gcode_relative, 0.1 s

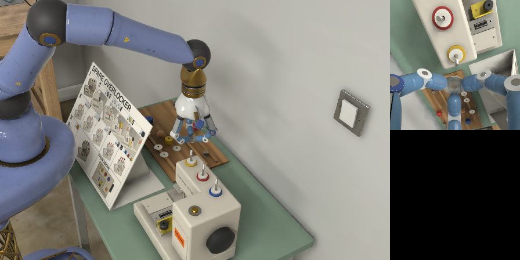R 385 -350 278, 1 0 -100, -45 89 0, 21, tips 0 -20 133, 15 9 133, -16 8 133. Base. Camera -288 -1024 1037, 57 56 -61, 72 -69 4

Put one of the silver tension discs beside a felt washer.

G91 G1 X-3.3 Y-3.8 Z-5.9 A0.0 B0.0 C0.0 S6.3
M100 (thumb) 0.0 -0.3 -1.2
M100 (index) 0.9 -0.5 -0.2
M100 (middle) 0.4 -1.5 -0.7
